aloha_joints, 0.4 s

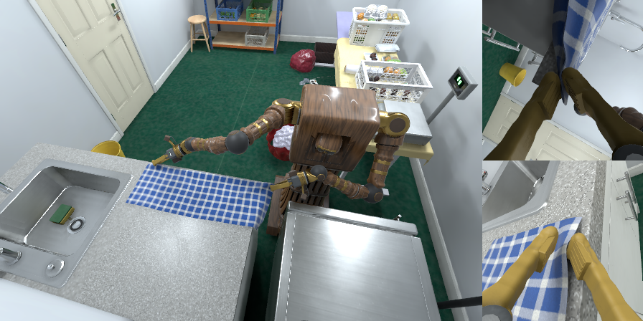R joints 104 23 -65 96 -11 46 -60, 340 -812 936, 44 -83 -35, -66 -4 -75, 12. L joints 40 4 111 115 19 51 151, 352 -223 916, 35 -88 -31, 66 0 75, 3. Torso joints 332. Camera 876 -213 1796, -58 -17 -79, -23 97 -4
[0.703, 0.062, 1.931, 2.001, 0.324, 0.895, 2.641, 0.03, 1.823, 0.395, -1.139, 1.671, -0.188, 0.810, -1.055, 0.12, 0.332]

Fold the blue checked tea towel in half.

[0.714, 0.114, 1.941, 2.064, 0.353, 0.913, 2.635, 0.30, 1.862, 0.399, -1.162, 1.720, -0.217, 0.843, -1.046, 0.26, 0.332]
